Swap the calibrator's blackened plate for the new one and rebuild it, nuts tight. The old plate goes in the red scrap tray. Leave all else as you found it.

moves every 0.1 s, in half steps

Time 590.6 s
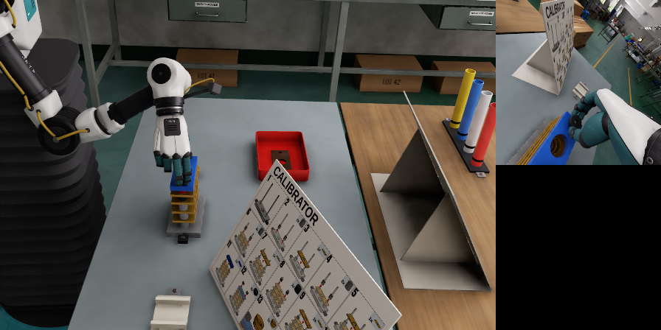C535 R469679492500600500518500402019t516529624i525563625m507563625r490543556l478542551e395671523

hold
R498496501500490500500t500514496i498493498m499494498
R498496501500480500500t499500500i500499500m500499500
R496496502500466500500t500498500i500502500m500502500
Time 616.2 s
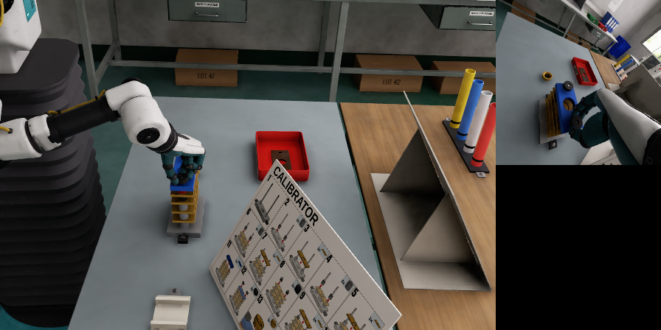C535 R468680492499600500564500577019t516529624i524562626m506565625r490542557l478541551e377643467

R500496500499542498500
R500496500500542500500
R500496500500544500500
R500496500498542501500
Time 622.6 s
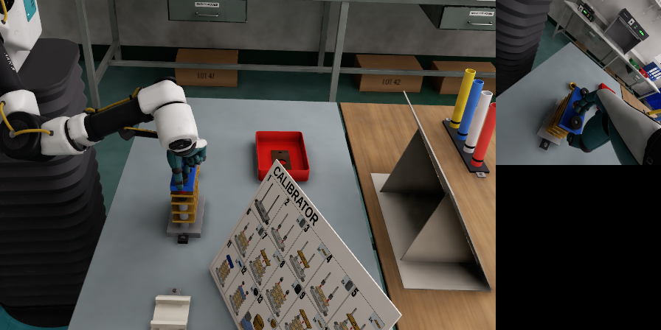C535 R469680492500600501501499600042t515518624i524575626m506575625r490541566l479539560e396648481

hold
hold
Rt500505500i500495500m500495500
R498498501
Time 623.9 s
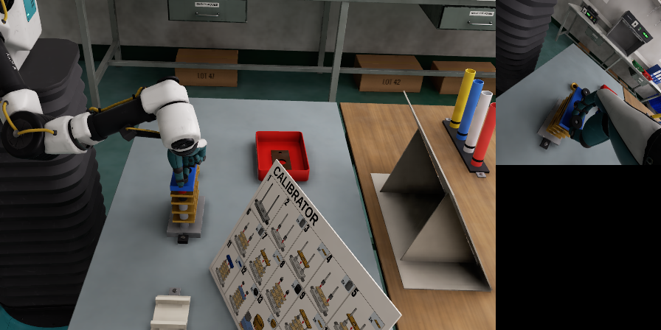C535 R469680492500600500499500600019t515530624i524563626m506565625r490541565l478540558e397648482

R499496503r500500497
Ri497472487m501476488r500500497l501501498
Rt503545474i500469486m506480490l500500498
Rt500544474m504481490r500500497l500500498
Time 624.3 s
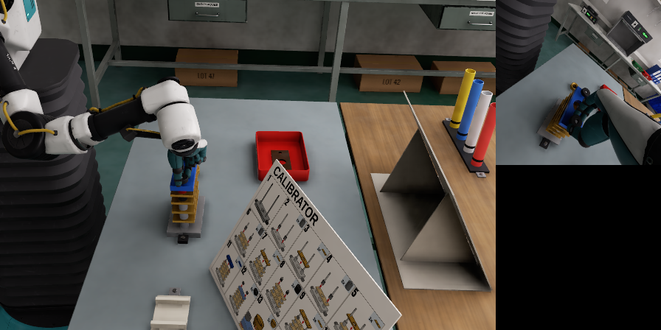C535 R469680492500600500499500600016t522531624i521565626m504561624r490541561l479540555e397648482

R495496503500504500500t498545473l500500498
R494496501500510500500t498546473i495472487r500500497l500501498
R493496499500518500500i494474488l500501498
R496494500500524500500t507547473i494476489m494476488r499501498l500501498
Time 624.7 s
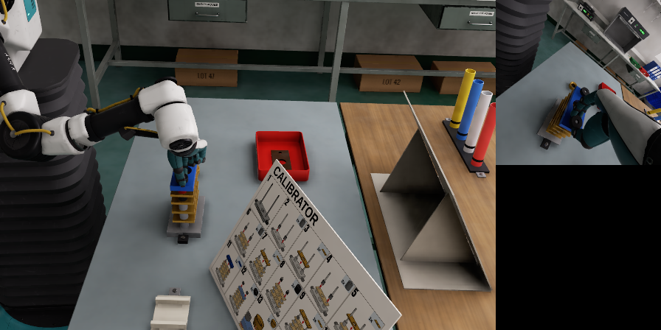C535 R468680492499600500505500600016t508531623i526560625m511565625r491541558l479541553e395648480

R499494503500530500500t513546474i494478490m494474487
R504494503499534498500
R509494500499536498500t518547473i501474488m497473486r500501499l500501499
R508496498499536498500
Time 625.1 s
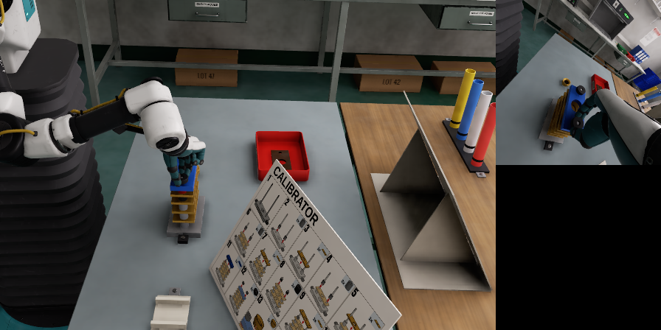C535 R468680492500600501526499597018t515530624i517563625m505564625r490542557l478541551e388647475

R504496498499538498500t507547472m500476487r500501499
R496496502500538500500
R496496502500536500500t502547473m500479489r500501499
R496496502500536500500
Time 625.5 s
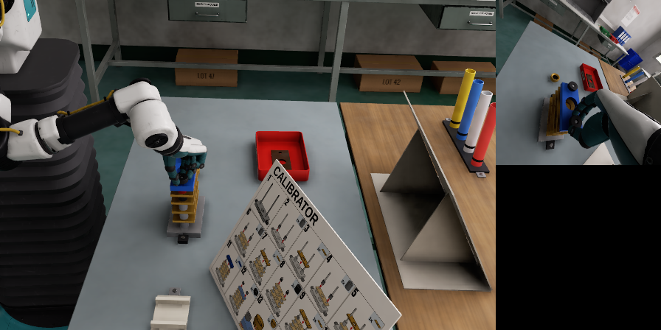C535 R469680492500600501547499589017t518530624i523562626m506562625r490542556l478542551e381645470

R496496502499536498500
R496496502498536501500i496474488m498476487
R498496501498536501500
R501496502500536500500
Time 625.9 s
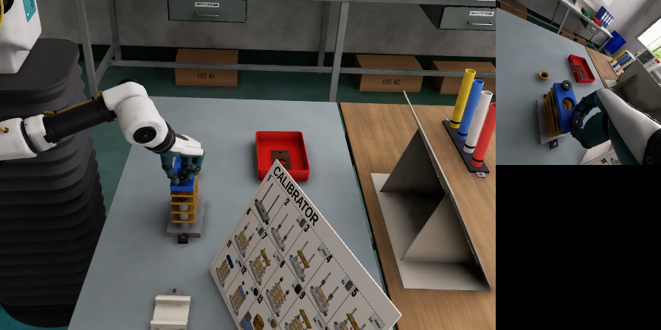C535 R468680492499600501569500573017t513531624i524562626m503564625r490543556l478542551e375642466

R501496502499536498500
R501496502500536500500
R500496500498536501500
R502496499498536501500
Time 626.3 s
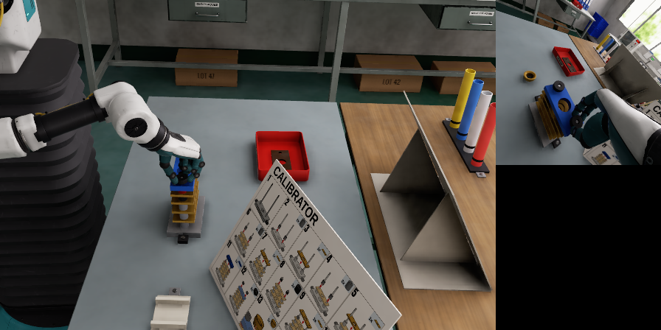C535 R468680492500600501584500554016t513531623i524562626m502563625r490543556l478542551e371641465

R502496499497538499500
R502496499499538498500
R500496500500536500500
R500496500500536500500
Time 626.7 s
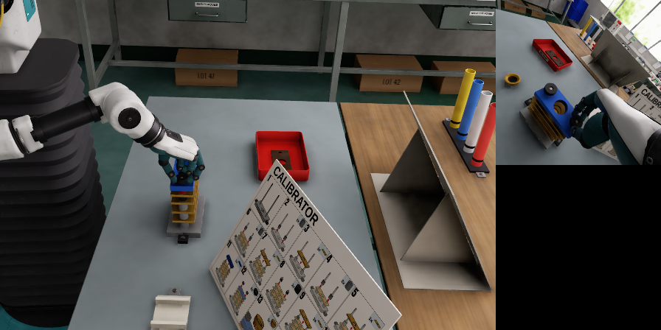C535 R468680492500600501595499532016t513531624i524562626m502563625r490543556l478542551e368644466

R500496500498536501500
R500496500498536501500
R500496500498536501500i496473487
R499498498498536501500
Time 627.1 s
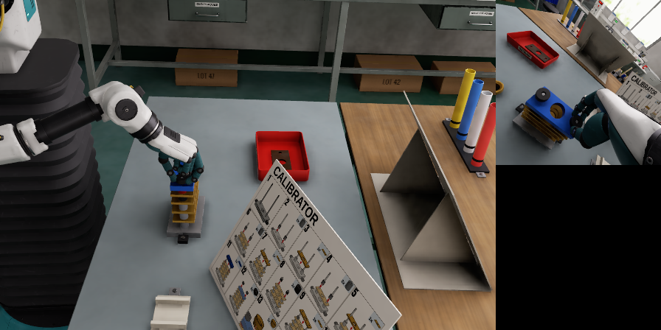C535 R468680492501600501600499508016t513531624i523562626m502563625r490543556l478542551e368651472

R499498498498536501500
R499498498498536501500
R499496498498536501500
R499496498499536503500
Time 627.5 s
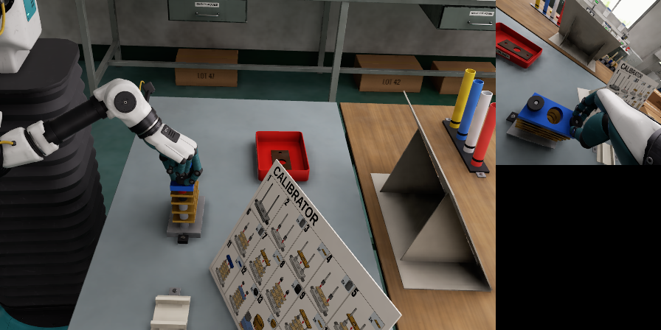C535 R469680493501600501599499484017t514531624i522563626m502562625r490543556l478542551e370660481

R497496499499538503500
R497496499498536501500
R497496499498534501500
R497496499496530502500
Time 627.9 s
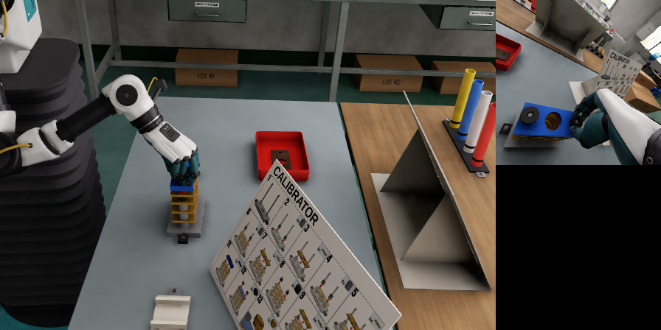C535 R469680493501600501592499461017t515531624i522563626m502562625r490543556l478542551e374667492

R499498498497522504500
R499498498499514503500t505546474
hold
hold
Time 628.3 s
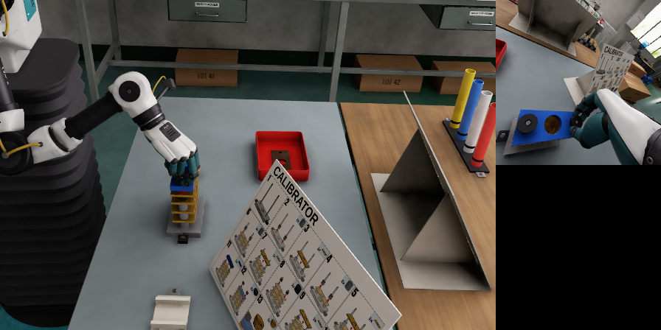C535 R469680493501600501587500451017t515530624i522563626m502562624r490543556l478542551e376670497

R496496497498502501500
hold
hold
Rt504546474
hold
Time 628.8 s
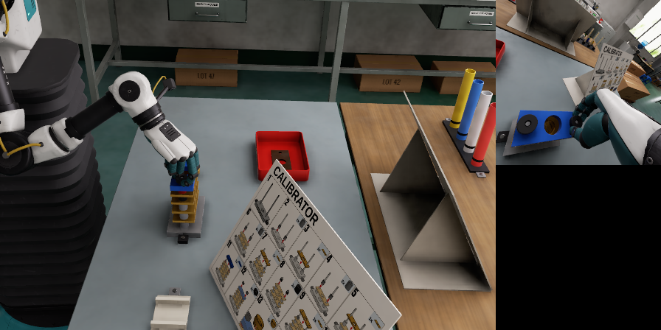C535 R469680493501600501587499450017t514530624i522563626m502562624r490543556l478542551e376670498

R497498499499502503500
R497498499499508503500
R497498499498512501500
R497496499498516501500
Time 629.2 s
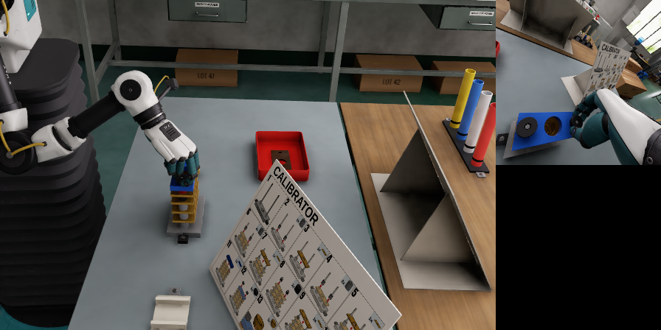C535 R469680493501600500584499446017t514530624i522562625m502562625r490543556l478542551e377671500

R496496497498520501500
R496498497499524503500
R496498497499524503500
R496498497499524503500t504546474
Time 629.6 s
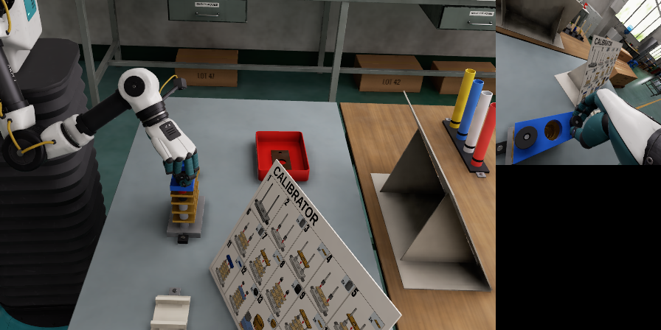C535 R469680493501600501576500435017t514530624i522562625m502562624r490543556l478542551e380672506

R496498497498524501500
R495496498498522501500
R495496498499520503500
R494496496499516503500
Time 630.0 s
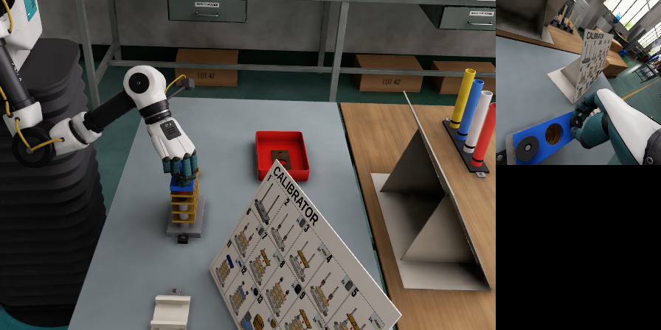C535 R469680493501600500564500424017t512530624i522562625m502562625r490543556l478542551e383673511

R495496498499510503500
R495496498498506501500
hold
hold
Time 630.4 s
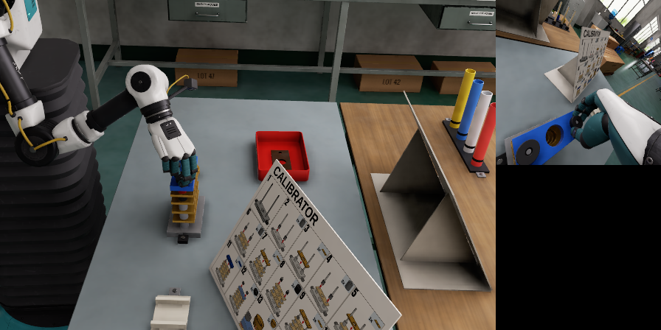C535 R469680493501600500562499421017t512530624i522562625m502562625r490543556l478542551e384673513

R494496496501502502500
R494496496501506502500
R495496498499510503500
R495498498499514503500
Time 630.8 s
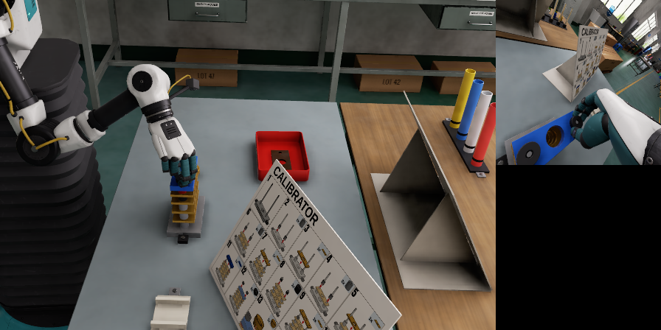C535 R469680493501600500558500418017t512530624i522562625m502562625r490543556l478542551e385673514

R495498498499516503500
R495498498499518503500
R494498496498518501500i497473486
R494498496499516503500
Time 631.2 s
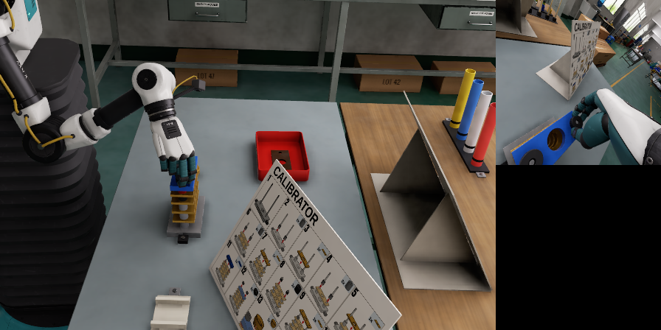C535 R469680492501600500548499412016t511530624i524560625m502562624r490543556l478542551e387673517

R495496498501512502500
R495496498501508502500
hold
hold
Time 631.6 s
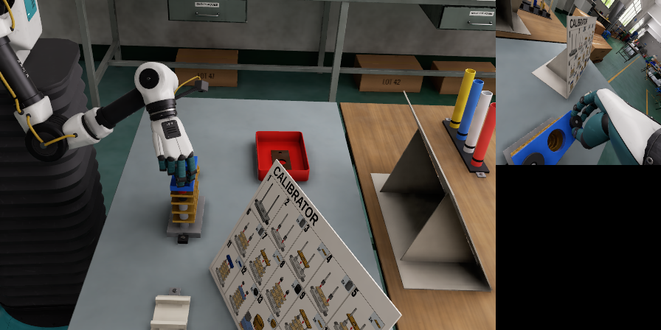C535 R469680492501600501544500410014t509531623i526559624m502561624r490543556l478542551e389673518

R496496500498502501500t509546474i493474486
R495496498498506501500
R495496498498510501500
R495496498499514503500t511546474i494473486
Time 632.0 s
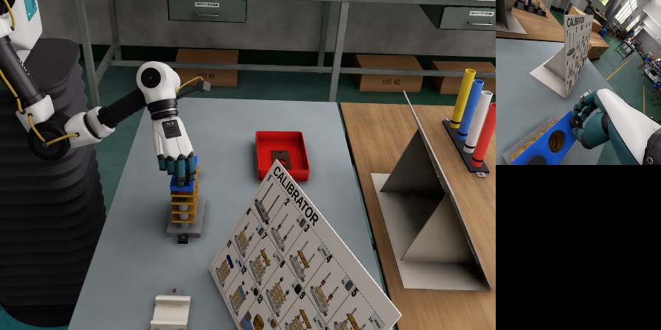C535 R469680492501600500539499408015t508531623i525560624m502561624r490543556l478542551e389673519

R495496498501518502500
R495496498501520502500
R493496499498520501500
R493496499498518501500t514546474
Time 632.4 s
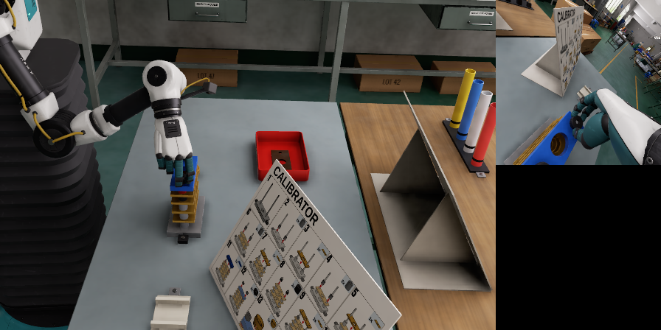C535 R469680492501600500527499404015t508531623i525559624m502561624r490543556l478542551e392672521

R493496499499514503500
R493494499501510502500
hold
Rt513547473
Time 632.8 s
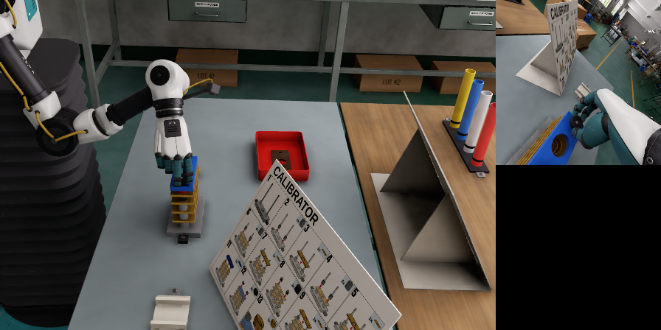C535 R469680492501600500522500402015t509530623i525560624m502561624r490543556l478542551e393671522

hold
hold
R494496501499492503500t507527490i496486494m502487494
R494496501499482503500t499500500i500499500m500499500
R495496498501468502500t500498500i500502500m500502500
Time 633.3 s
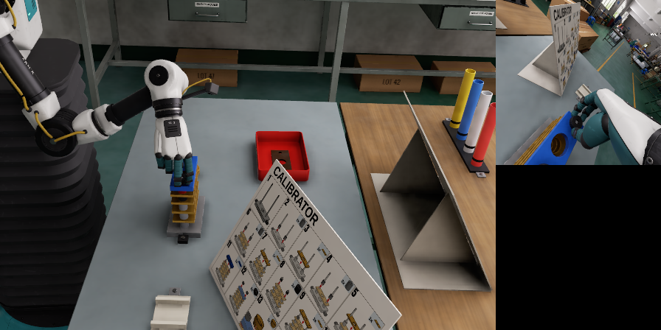C535 R469680492501600500527500404017t510529624i525561625m502561624r490543556l478542551e392672522

R496496500500454500500t499497500i500504500m499504500
R496498500500440500500t501491499i500510500m500512500r500499502l500499501
R497498504500432500500t503489500i500515500m502512501r500497503l501497503
R497498504501428502500t504492500i499511500r500498506l500499504
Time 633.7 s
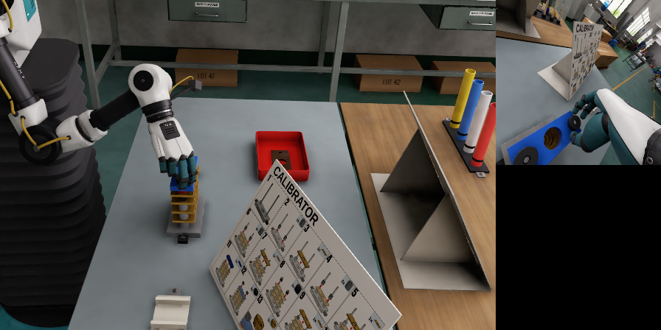C535 R469680491501600500558500419036t511520624i525571625m502572625r490541557l478541552e385673513

R498498505500426500500t504497500i499504500m503503500r500499504l500499503
R497496504500426500500t502501500m503501500l500499506
R497496504500426500500r500500502
R497496504501434502500r500500502
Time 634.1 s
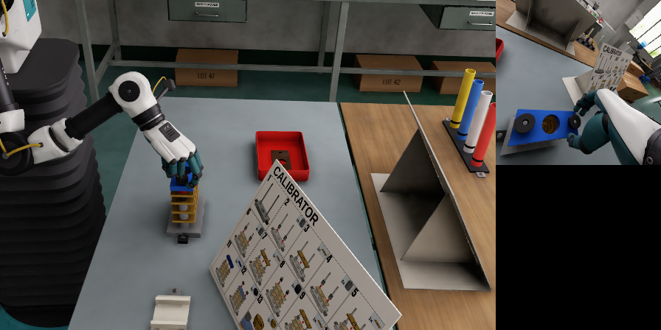C535 R469680492500600500587499450042t514517624i524575625m506575625r490540561l478539557e375669495

R498498505503444501500r500500502
R500498504502460499500r500500502
R500498504502472499500r500500502
Rr500500502l501500500
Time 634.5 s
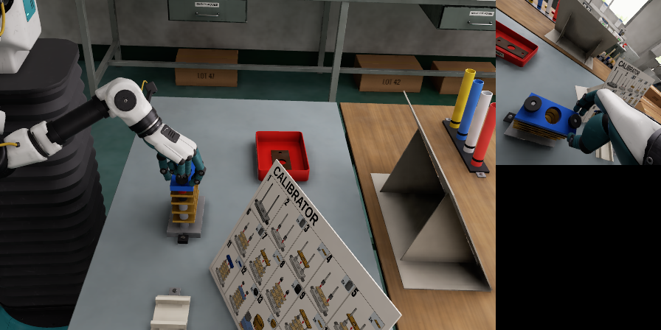C535 R468680492500600500599500484042t514518624i524575625m506575625r490540564l478539559e370660481

R499498503500494500500
hold
R501498502
hold
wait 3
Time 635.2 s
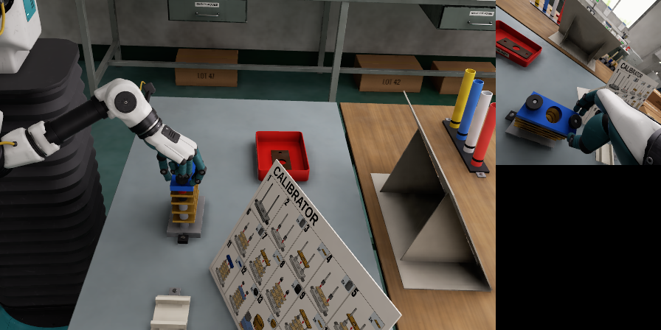C535 R469680492500600500599500487042t514518624i524575625m506575625r490540566l479539559e370659480

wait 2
Rt501504500i499496500m500496500
hold
Rt501504500i500496500m500495500
Rt500504500i500496500m500496500
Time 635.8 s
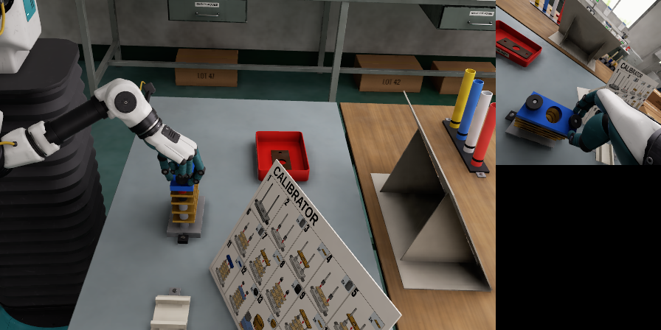C535 R469680492500600500599500487033t515522624i524571625m506570625r490540566l479539559e370659480

Ri500496500m500496500
Rt500503500i500496500m500496500
Rt500503500i500496500m500496500
Rt500503500i500496500m500496500
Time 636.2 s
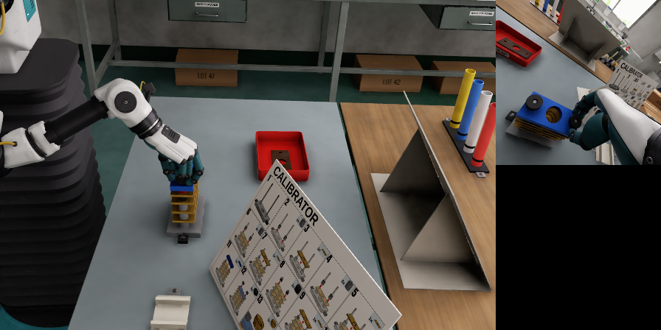C535 R469680492500600500599500487025t515525624i524567625m506565625r490540566l479539559e370659480

Rt500503500i500501500m500495500
Rt500503500m500501500
Rt500504500m500501500
Rt501515496i499491498m500491496r500500499l500500499
Rt503532487i498481494m499481492r500500497l500500498
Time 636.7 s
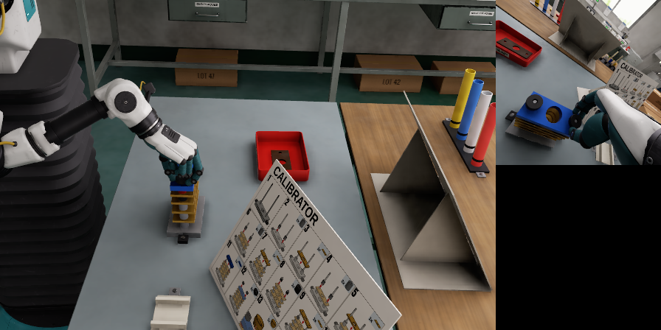C535 R468680492500600500599500487022t515529624i524567625m506565625r490540565l479539559e370659480

Rt506545474i496473489m498473486l501500497
Rt505539480i497478492m499477489r500500497
Rt505536482i498480493m499480490r500500497l501501497
Rt505534484i500481493m501483491
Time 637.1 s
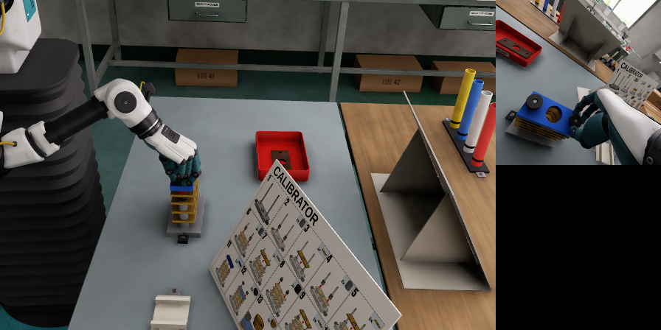C535 R468680492500600500599500487015t515531623i524565625m501558623r490540562l479539556e370659480

Rt505537480i496478491m504486492r500500497l500500498
Rt504541477i495475489m500482490r500500497l500500498
Rt504543475i495473488l500500498
Rr500501498l500501498
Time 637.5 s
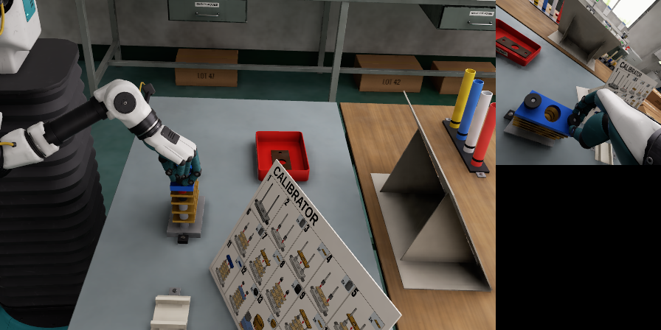C535 R468680491500600500599500486016t517531623i522566625m507559624r490540558l479540553e370659480

R500496509500504500500
R501496511502508499500l500501499
R501496511502514499500t503543475r499501499l500501499
R501494511502518499500
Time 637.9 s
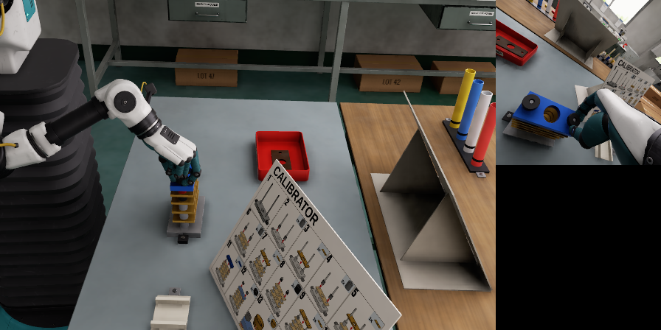C535 R468680491500600500598500481016t516531623i518566625m507559624r490541557l479541552e370661482

R501494511500522500500
R501496511500524500500r500502499
R501496511502524499500
R501496511502524499500
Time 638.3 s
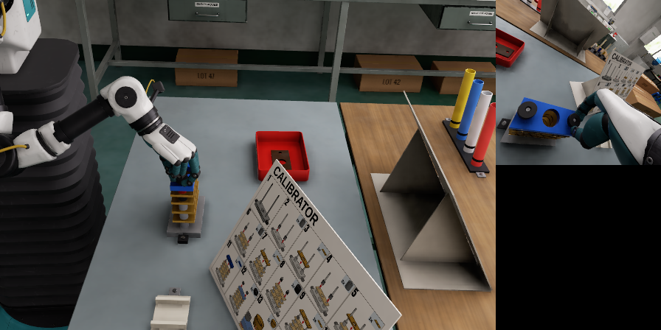C535 R468680491500600500594500466016t513532623i518565625m507560624r490543556l478541551e373666489

R500496509500526500500
R500494509500526500500
R500494509500526500500
R500494509502524499500m498479489
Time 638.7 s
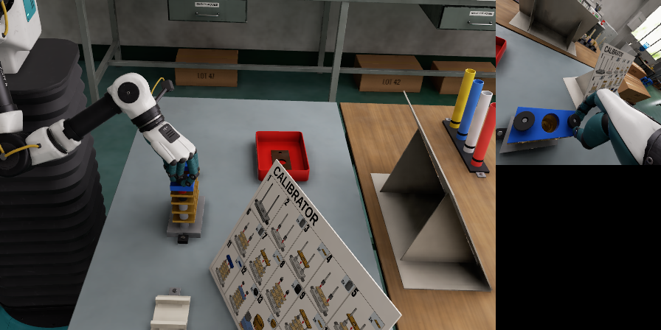C535 R468680491500600500587500451015t508533622i518564624m507560624r490543556l478541551e376670498

R499494507502522499500
R499494507500518500500
R502494508500514500500t516538478i503472488m502488494
Rt514527484i504475491m501484492
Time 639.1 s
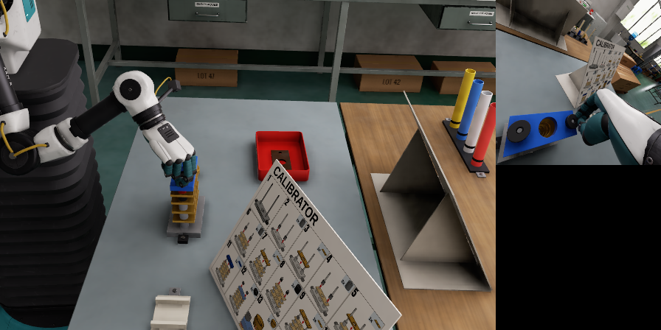C535 R468680490500600499580499440000t508550616i517561623m504555622r490543556l478541551e379671503

Rt512524485i503476490m501482490
R500496518t512525485i501475490m498480490
Rt512526484i501474489m498479489
Rt512526483i499473488m499478488
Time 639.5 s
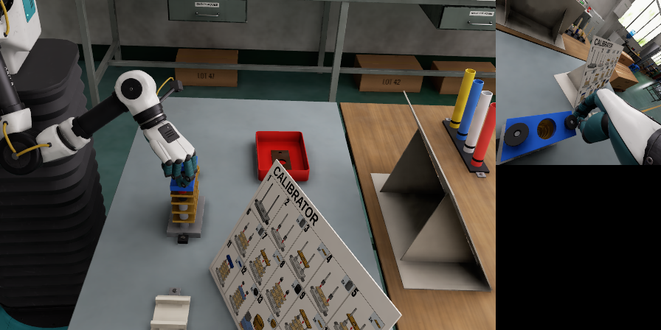C535 R468680490500600499579499438000t509552616i521560625m506555623r490543556l478541551e379672503

Rt512527482i497473487m498476487
R497498521503500501500i496473487
R495498521503504501500m498475486
R495500521503508501500t513527481i495474487m498474485
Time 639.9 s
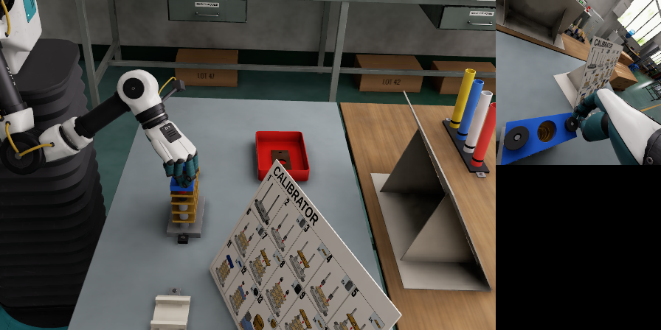C535 R469680490500600499578499437000t507553617i523558625m506556625r490543556l478541551e380672505

R494500519503512501500i496473487m498473485
R494500519504516500500t513527481
R494500519504520500500t513527481m497472484
R494500519503518501500t513527481i495473486m497471483
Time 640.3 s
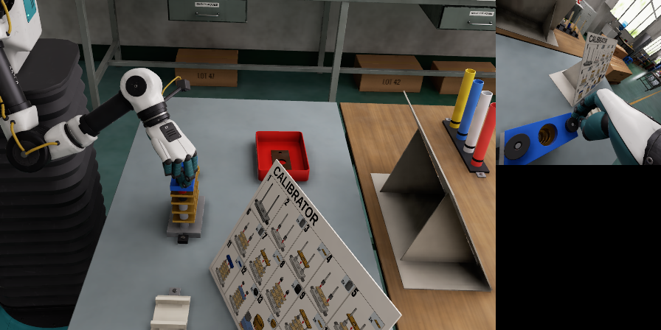C535 R469680490501600500571499429000t508556616i523557626m507558627r490543556l478541551e382672508

R493500517501516502500
R489500510501512502500t510522483i494473486m496468480
R487502506501508502500
R484500503501504502500t509521484m496467480
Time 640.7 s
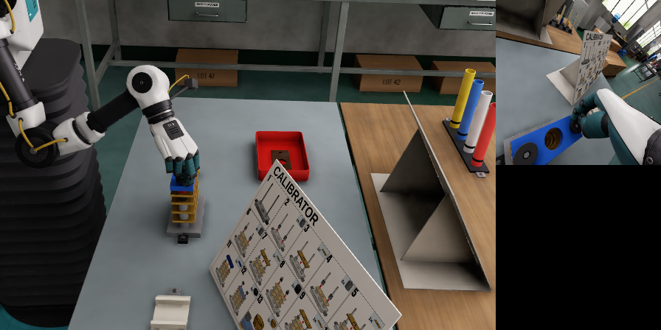C535 R471680492501600500564499424000t512560614i524552624m508560628r490543556l478541551e384673512

Rt509521484i493478488
Ri493478488
Rm496466479
hold
Rt507515489i494480489m496470482
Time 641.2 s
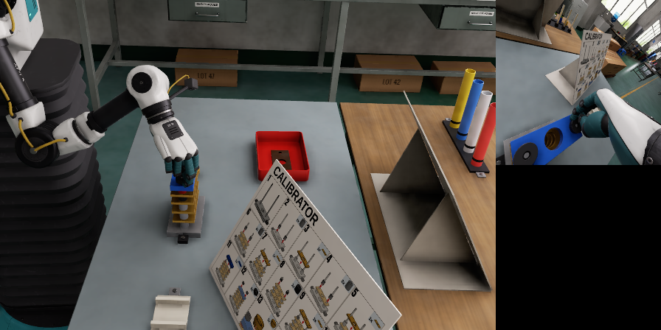C535 R471680492501600500564499423000t513562613i525552625m507560629r490543556l478541551e384673512

R484496503t504495502i497494496m498485491r500498504l501499503
R483494502t502467511i500513501m499506496r500496505
R485492501t501457511i500522501m500515497r500498509l501498507
R490490503t502455510i499521499m500516497r500499506
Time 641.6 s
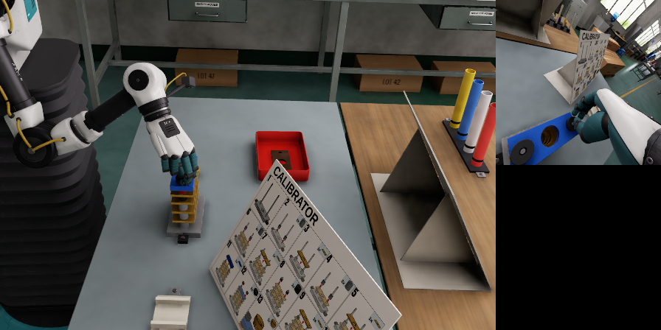C535 R468678491501600500564499423013t515542620i524569626m507570625r490540563l479539556e384673511

R496494506501496502500t501458505i499514499m500511500
R503492505501490502500t501466501i499504499r500500502l500500502
R505476502500482500500t500494500
R504470503500474500500t499507500
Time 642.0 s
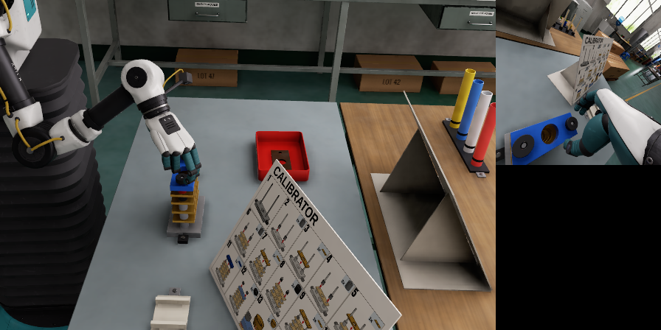C535 R469675492500600500570500428054t516508624i523577625m507577625r490540566l479539559e385672510

R500474509500466500500t499511501i500499501
R498482514500462500500
R498490519500462500500t500503500
R498494519500460500500
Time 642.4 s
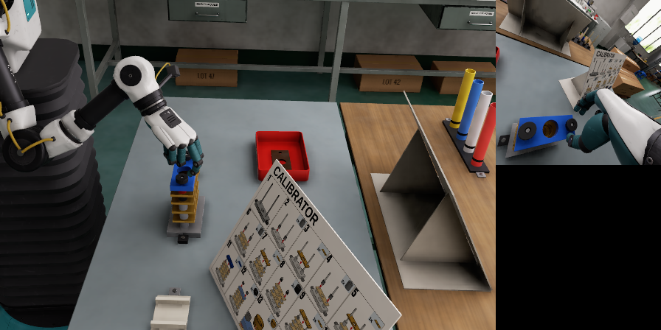C535 R469673494500600500585500448044t515517624i523576626m507577625r490540566l479539560e383670503

R499496521500460500500
R499496521500460500500
R501494520502460499500
R500496518502460499500
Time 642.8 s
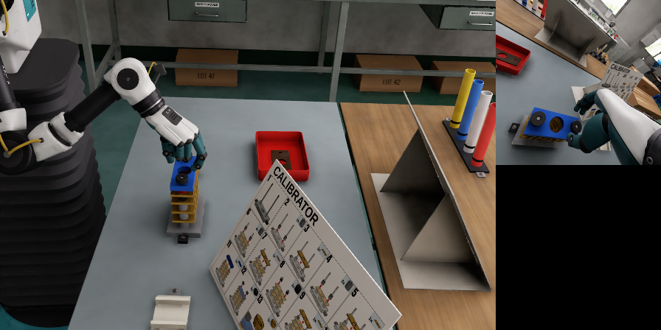C535 R469673498500600500596500473044t515518624i523576626m507577625r490540566l479539560e379668495

R501496520502460499500
R499496521500460500500
R499496521500460500500
R498496519500460500500
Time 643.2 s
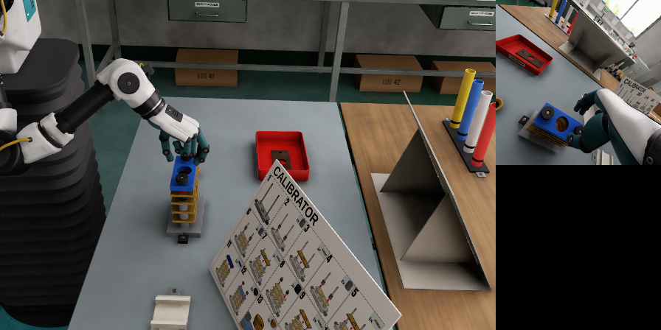C535 R469673501500600500600500500044t515518624i523576626m507577625r490540566l479539560e376663487

R499496521502460499500
R499496521502460499500
R499498521502460499500
R499498521500460500500
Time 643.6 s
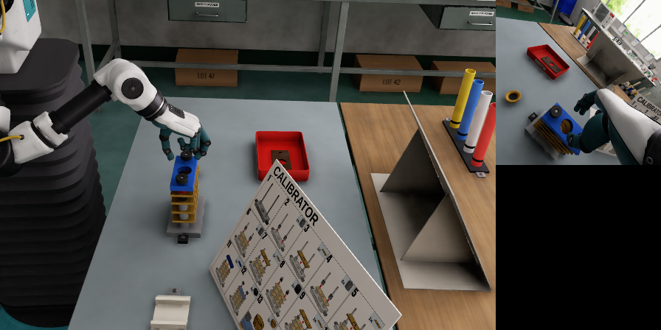C535 R469673504500600500596500527044t515517624i523576626m507577625r490540566l479539560e375658480

R501498520500460500500
R502498521500460500500
R499498521500460500500
R499496521500460500500
